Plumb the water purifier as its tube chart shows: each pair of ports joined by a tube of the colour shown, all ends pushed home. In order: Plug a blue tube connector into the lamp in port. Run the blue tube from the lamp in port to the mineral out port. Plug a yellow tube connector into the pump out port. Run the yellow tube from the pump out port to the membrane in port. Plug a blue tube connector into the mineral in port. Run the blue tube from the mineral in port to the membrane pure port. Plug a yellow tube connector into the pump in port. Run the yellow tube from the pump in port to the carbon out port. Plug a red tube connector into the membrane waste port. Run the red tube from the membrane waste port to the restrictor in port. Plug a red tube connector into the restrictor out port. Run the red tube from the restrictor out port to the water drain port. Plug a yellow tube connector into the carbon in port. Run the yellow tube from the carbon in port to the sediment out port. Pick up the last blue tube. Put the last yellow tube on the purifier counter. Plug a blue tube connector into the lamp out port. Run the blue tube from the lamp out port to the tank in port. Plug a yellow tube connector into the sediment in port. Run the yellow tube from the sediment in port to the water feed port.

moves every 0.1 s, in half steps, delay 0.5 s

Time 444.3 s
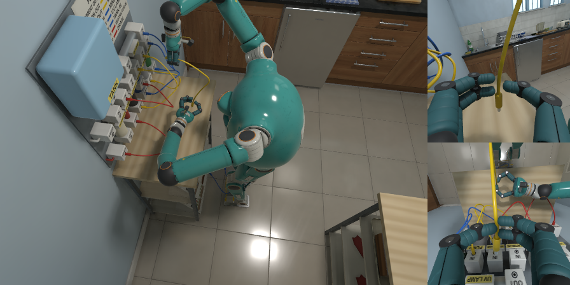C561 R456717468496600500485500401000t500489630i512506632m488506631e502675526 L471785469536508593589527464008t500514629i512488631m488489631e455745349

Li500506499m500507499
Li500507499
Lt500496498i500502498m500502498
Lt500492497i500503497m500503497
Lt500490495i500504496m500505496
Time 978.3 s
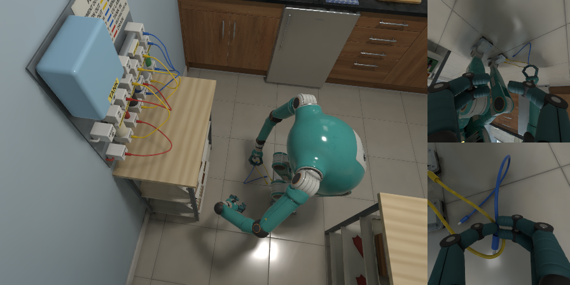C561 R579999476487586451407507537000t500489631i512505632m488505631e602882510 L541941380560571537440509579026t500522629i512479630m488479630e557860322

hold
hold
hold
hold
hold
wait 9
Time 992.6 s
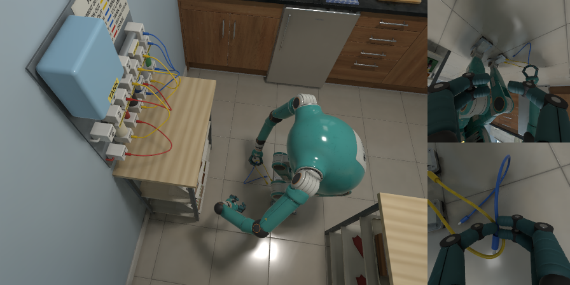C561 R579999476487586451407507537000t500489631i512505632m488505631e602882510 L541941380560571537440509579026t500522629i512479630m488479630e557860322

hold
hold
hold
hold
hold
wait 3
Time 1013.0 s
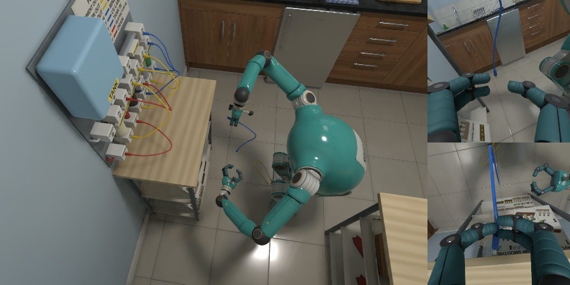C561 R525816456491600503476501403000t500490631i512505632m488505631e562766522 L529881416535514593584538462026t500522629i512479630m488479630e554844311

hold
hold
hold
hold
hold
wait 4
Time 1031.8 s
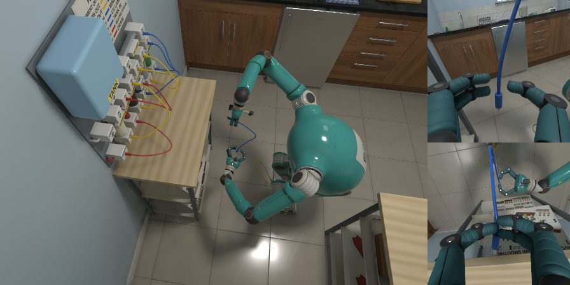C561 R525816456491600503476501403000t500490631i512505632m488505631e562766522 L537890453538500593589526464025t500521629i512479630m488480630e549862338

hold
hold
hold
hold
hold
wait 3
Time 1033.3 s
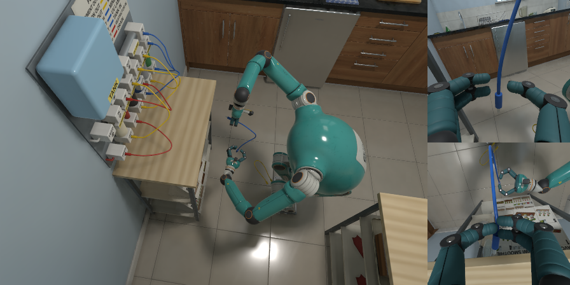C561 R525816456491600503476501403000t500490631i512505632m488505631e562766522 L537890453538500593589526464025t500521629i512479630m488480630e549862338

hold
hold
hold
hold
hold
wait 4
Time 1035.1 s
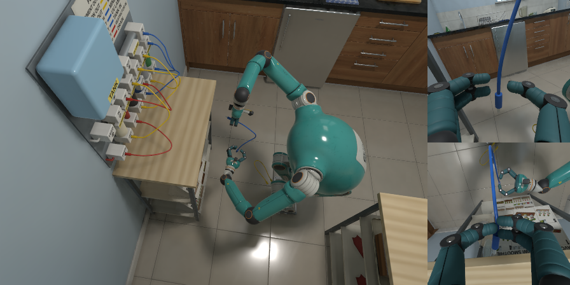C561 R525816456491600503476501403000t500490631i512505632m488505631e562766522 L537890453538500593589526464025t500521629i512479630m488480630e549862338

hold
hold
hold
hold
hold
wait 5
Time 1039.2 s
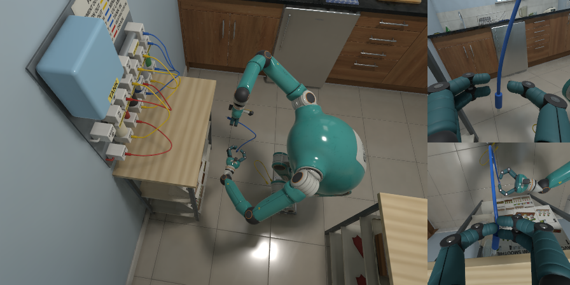C561 R525816456491600503476501403000t500490631i512505632m488505631e562766522 L537890453538500593589526464025t500521629i512479630m488480630e549862338

hold
hold
hold
hold
hold
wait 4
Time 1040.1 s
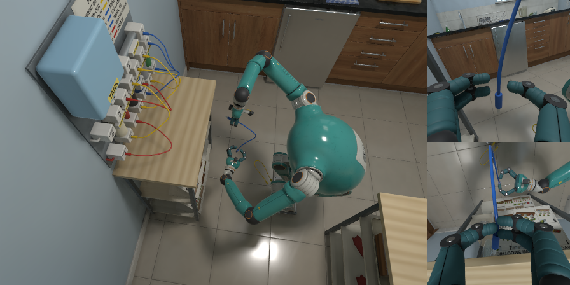C561 R525816456491600503476501403000t500490631i512505632m488505631e562766522 L537890453538500593589526464025t500521629i512479630m488480630e549862338

hold
hold
hold
hold
hold
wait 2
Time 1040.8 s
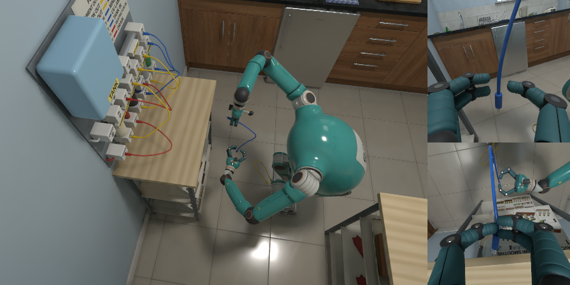C561 R525816456491600503476501403000t500490631i512505632m488505631e562766522 L537890453538500593589526464025t500521629i512479630m488480630e549862338

hold
hold
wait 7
Lt500496500i500505500m500505500
L503498501
Lt500496500i500505500m500505500
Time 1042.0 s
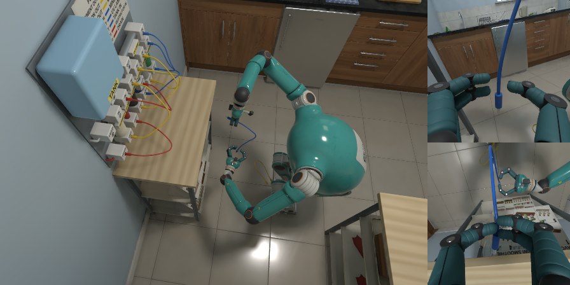C561 R525816456491600503476501403000t500490631i512505632m488505631e562766522 L537890453538500593589526464025t500521629i512479630m488480630e549862338

L500500500t500497500i500505500m500505500
Lt500497500i500505500m500505500
Li500505500m500505500
Lt500497500i500505500m500505500
Lt500496500i500505500m500505500
Lt500496500i500505500m500505500
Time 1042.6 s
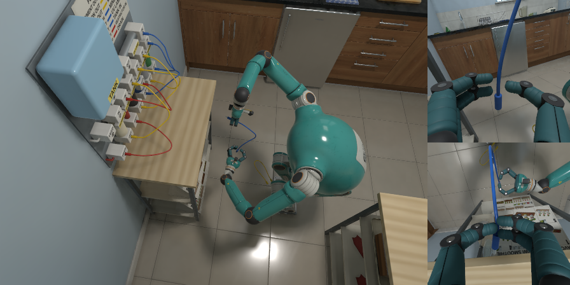C561 R525816456491600503476501403000t500490631i512505632m488505631e562766522 L538889453538500593589526464016t500518629i512484630m488485630e549862338

Lt500496500i500505500m500505500
Lt500496500i500505500m500505500
Lt500495500i500506500m500506500
Lt500500499i500506499m500506499
Lt500498498i500502498m500502498
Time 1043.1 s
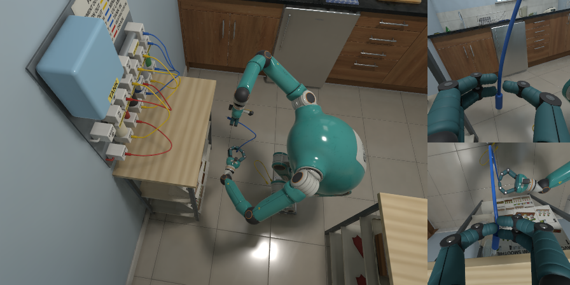C561 R525816456491600503476501403000t500490631i512505632m488505631e562766522 L537889453538500593589526464005t500513629i512491631m488492631e549862338

Lt500494497i500504497m500504497
Lt500491495i500505496m500505496
Lt500491495i500507496m500507496
hold
hold
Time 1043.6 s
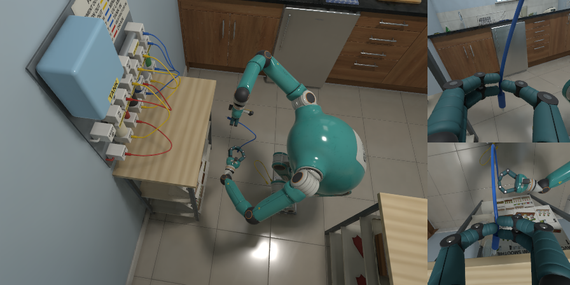C561 R525816456491600503476501403000t500490631i512505632m488505631e562766522 L537889453538500593589526464001t500513631i512495632m488495633e549862338

hold
hold
hold
hold
hold
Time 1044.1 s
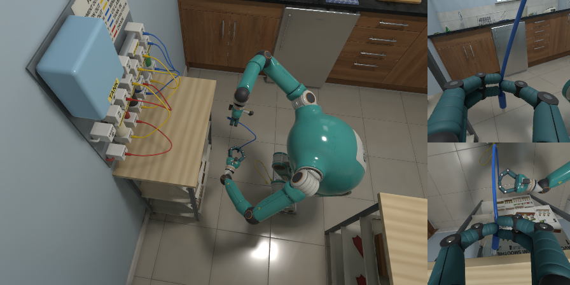C561 R525816456491600503476501403000t500490631i512505632m488505631e562766522 L537889453538500593589526464000t500511630i512496631m488495632e549862338

hold
hold
hold
hold
hold
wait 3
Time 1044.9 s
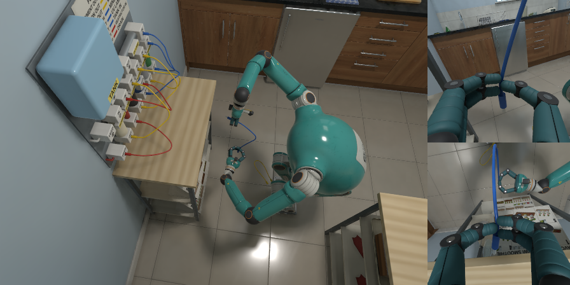C561 R525816456491600503476501403000t500490631i512505632m488505631e562766522 L537889453538500593589526464000t500511630i512496631m488495632e549862338

hold
hold
hold
hold
hold
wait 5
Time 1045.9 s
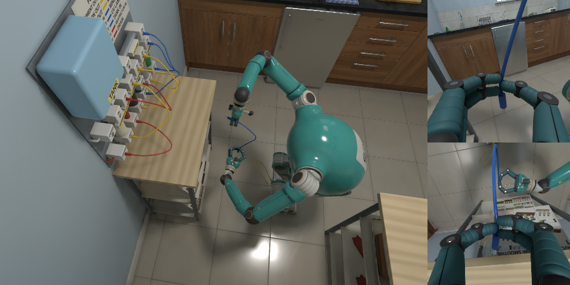C561 R525816456491600503476501403000t500490631i512505632m488505631e562766522 L537889453538500593589526464000t500511630i512496631m488495632e549862338

hold
hold
hold
hold
hold
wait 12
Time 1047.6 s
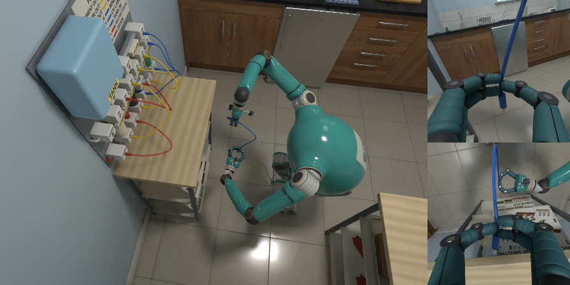C561 R525816456491600503476501403000t500490631i512505632m488505631e562766522 L537889453538500593589526464000t500511630i512496631m488495632e549862338

hold
hold
hold
hold
hold
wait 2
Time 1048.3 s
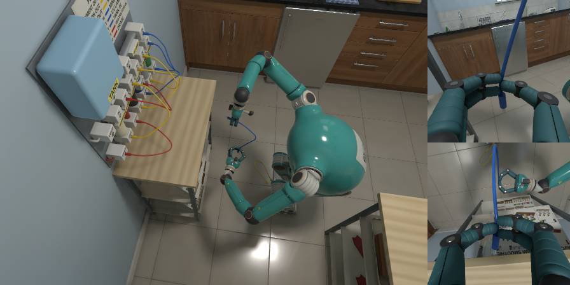C561 R525816456491600503476501403000t500490631i512505632m488505631e562766522 L537889453538500593589526464000t500511630i512496631m488495632e549862338

hold
hold
hold
hold
hold
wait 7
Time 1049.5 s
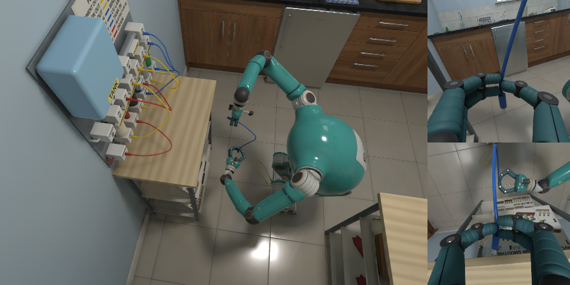C561 R525816456491600503476501403000t500490631i512505632m488505631e562766522 L537889453538500593589526464000t500511630i512496631m488495632e549862338

hold
hold
hold
hold
hold
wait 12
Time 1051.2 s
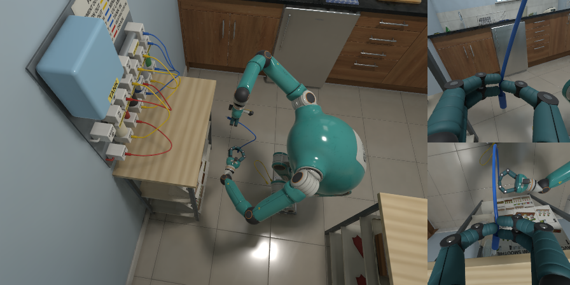C561 R525816456491600503476501403000t500490631i512505632m488505631e562766522 L537889453538500593589526464000t500511630i512496631m488495632e549862338

hold
hold
hold
hold
hold
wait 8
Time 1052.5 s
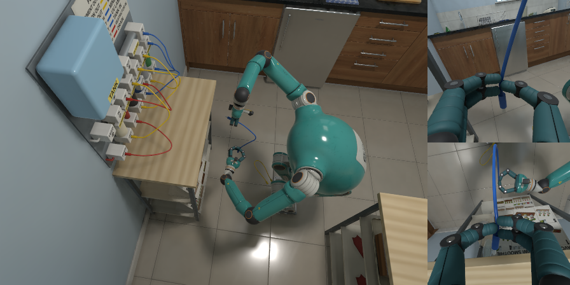C561 R525816456491600503476501403000t500490631i512505632m488505631e562766522 L537889453538500593589526464000t500511630i512496631m488495632e549862338

hold
hold
hold
hold
hold
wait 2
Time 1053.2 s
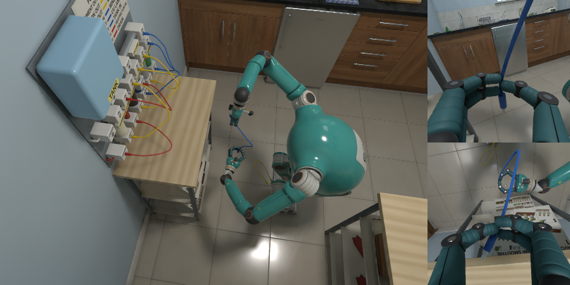C561 R525816456491600503476501403000t500492630i512502630m488505630e562766522 L537889453538500593589526464000t500511630i512496631m488495632e549862338

hold
hold
hold
hold
hold
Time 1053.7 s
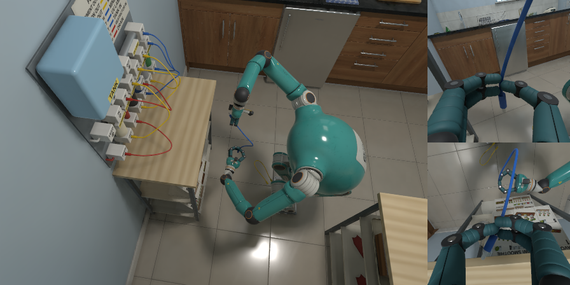C561 R525816456492600503476501403000t500492630i512502630m488505630e562766522 L537889453538500593589526464000t500511630i512496631m488495632e549862338

hold
hold
hold
hold
hold
hold
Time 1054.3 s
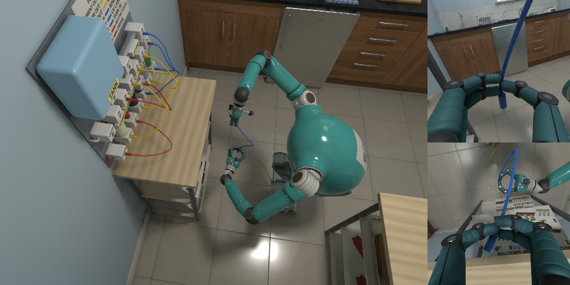C561 R525816456492600503476501403000t500492630i512502630m488505630e562766522 L537889453538500593589526464000t500511630i512496631m488495632e549862338

hold
hold
hold
hold
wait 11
L499498490499502504500
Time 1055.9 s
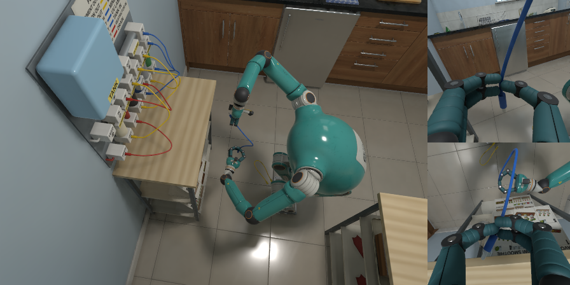C561 R525816456492600503476501403000t500492630i512502630m488505630e562766522 L537889453538500593589526464000t500511630i512496631m488495632e549862338

L497494480499504509500
L496488470499504515500
R500500500498500501500 L496484463498506518500
R502504506496500499500 L494480458498508520500
R504512511496500499500 L492476454500510523500
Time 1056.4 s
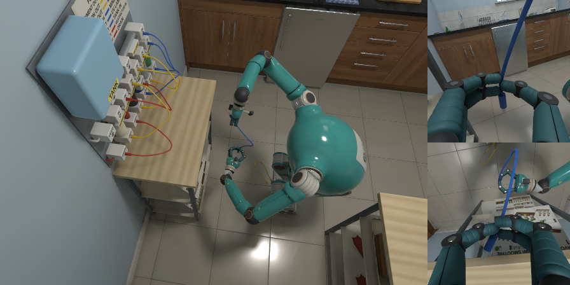C561 R525816456492600503476501403000t500492630i512502630m488505630e562766522 L537889453538500592589528463000t500511630i512496631m488495632e549862338

R506520517493500498500 L492474452499510526500
R507524521491502499500 L492472452499510526500e497468463
R509528525489502498500 L492470454499510526500
R511532524487502498500 L493470456497512527500
R510534522487502498500 L492464458495512527500
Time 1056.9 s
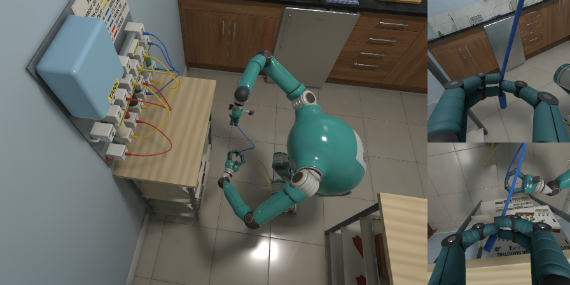C561 R525817457492600500476498403000t500492630i512502630m488505630e563767524 L536885442543509590580542458000t500511630i512496631m488495632e547854329

R509536520489504498500 L495462462495512527500
R510538516489504498500t500503498 L493460462495512529500
R510540511487504498500e523518530 L492458465495512527500
R509542507487504498500 L492458467494512525500
R510542503487504498500 L493458468492512526500
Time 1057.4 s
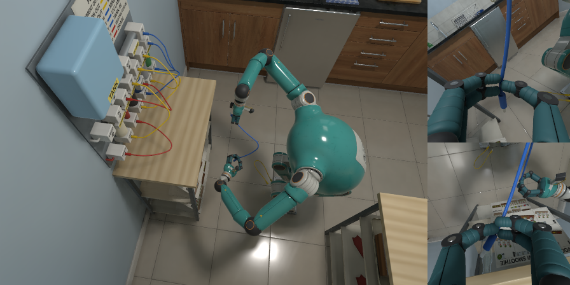C561 R528825463493599489475488404000t500492630i512502630m488505630e568774534 L533876429548523585562559449000t500511630i512496631m488495632e545843320

R510542499489504498500t500504498m500497499 L494456470493512528500
R509540497489504500500i500498499 L493452473493512528500
R509540495489504500500 L493452475492510526500
R509542495491504499500t500504497m500496498 L493450479492510526500
R509542495492504501500i500498499 L492448484492512526500
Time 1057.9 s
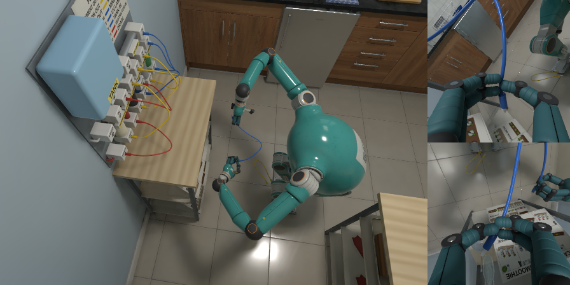C561 R531836465494597478471477407000t500492630i512502630m488505630e574780542 L531866419548540578539570440000t500511630i512496631m488495632e545829313

R511540494491504499500 L493446487492512526500
R510540492489506500500 L494444496494510525500
R510540492489506500500i500498499e506512506 L494444500492508524500
R508540493491506499500 L494446502491508522500
R507540491491504499500t500505497 L494446500493508522500
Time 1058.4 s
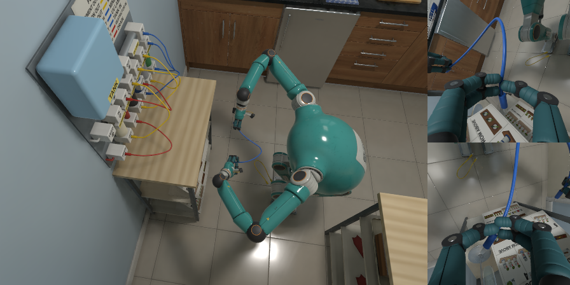C561 R533848464493595469467469411000t500492630i512502630m488505631e576785545 L529852413543557570513572432000t500511630i512496631m488495632e545816309

R507540489489504500500 L492444501492508520500
R506538487489506500500i500497499m500495498 L491444503492506520500
R507538483491506499500 L491446503493506517500
R505536479494506500500 L492448503493506517500
R505534477494506500500t500506496m500495497 L492454503495504515500
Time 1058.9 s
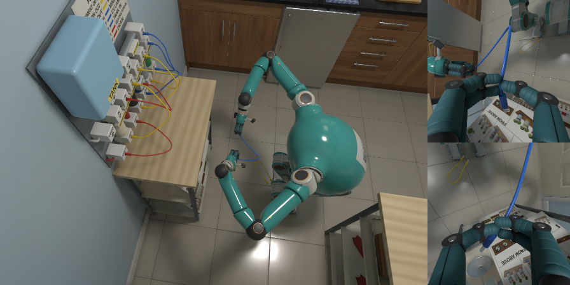C561 R536859461493592461463461416000t500492630i512502629m488505631e577790547 L527837412534571562491568427000t500511630i512496631m488495631e543806311

R504532475491506499500 L492460501496504512500
R503532471491506499500i500497498 L494470500497504510500
R500530470494506500500m500494497e478516485 L496480501498502507500
R499530468494506500500
R501526468494504500500 L500498500
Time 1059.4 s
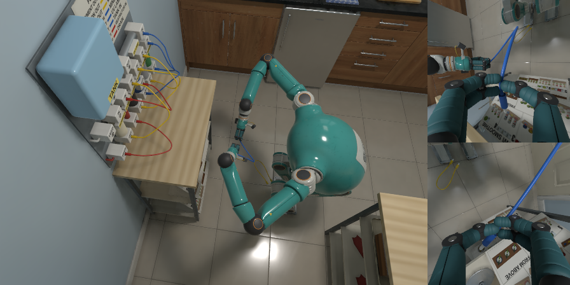C561 R537869456491588454458455421000t500492630i512501630m488505631e574796547 L525823413524580556476560424000t500511630i512496631m488495631e540798315

R503524471494504500500
R500520477494504500500
R498514484
R498508488497502499500
hold
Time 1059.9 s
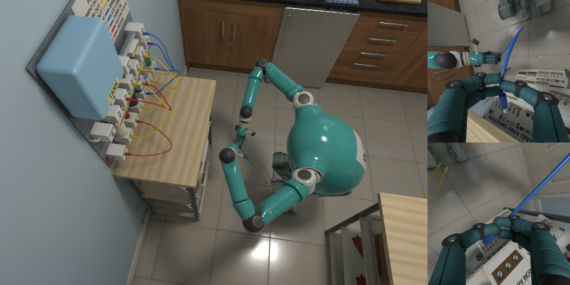C561 R537877447489585449454450427000t500492630i512501630m488505631e569802543 L524819413520582554471558423000t500511630i512496631m488495631e539796316

hold
hold
hold
hold
hold
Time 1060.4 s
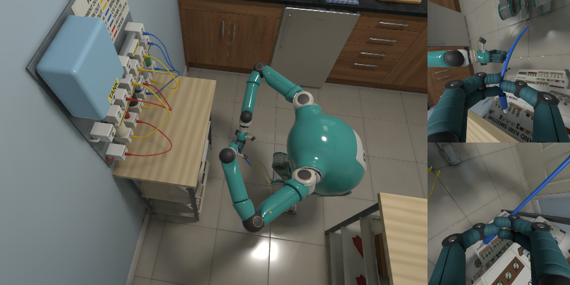C561 R537881443488583446452448430000t500492630i512501630m488505631e566806541 L524819413520582554471558424000t500511630i512496631m488495631e539796316

hold
hold
hold
hold
hold
hold
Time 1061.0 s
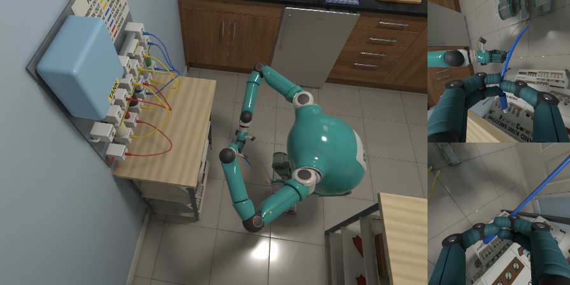C561 R537881443488583446452448430000t500492630i512501630m488505631e566806541 L524819413520582554472558424000t500511630i512496631m488495631e539796316

hold
hold
hold
hold
hold
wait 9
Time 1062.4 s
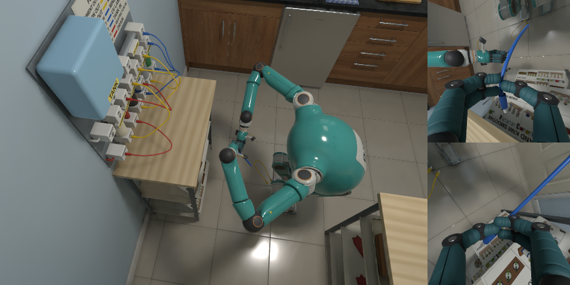C561 R537881443488583446452448430000t500492630i512501630m488505631e566806541 L524819413520582554471558424000t500511630i512496631m488495631e539796316

hold
hold
hold
hold
hold
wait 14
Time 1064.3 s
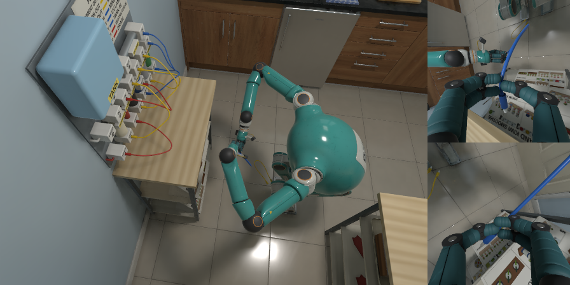C561 R537881443488583446452448430000t500492630i512501630m488505631e566806541 L524819413520582554471558424000t500511630i512496631m488495631e539796316

hold
hold
hold
hold
hold
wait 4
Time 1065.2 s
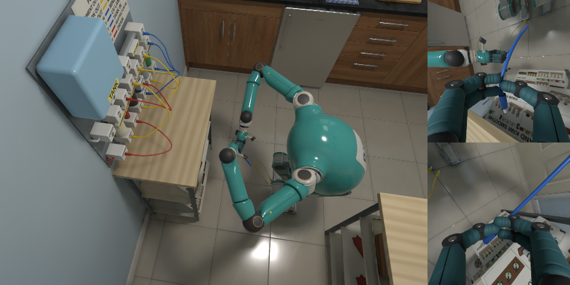C561 R537881443488583446452448430000t500492630i512501630m488505631e566806541 L524819413520582554471558424000t500511630i512496631m488495631e539796316

hold
hold
hold
hold
hold
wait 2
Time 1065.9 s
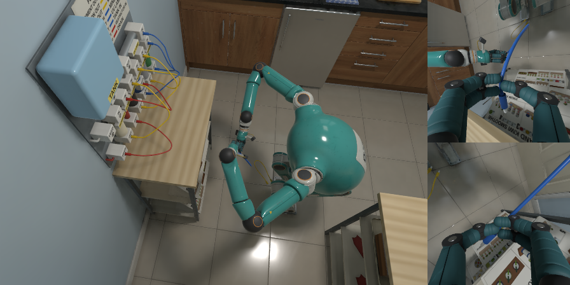C561 R537881443488583446452448430000t500492630i512501630m488505631e566806541 L524819413520582554471558424000t500511630i512496631m488495631e539796316

hold
hold
hold
hold
hold
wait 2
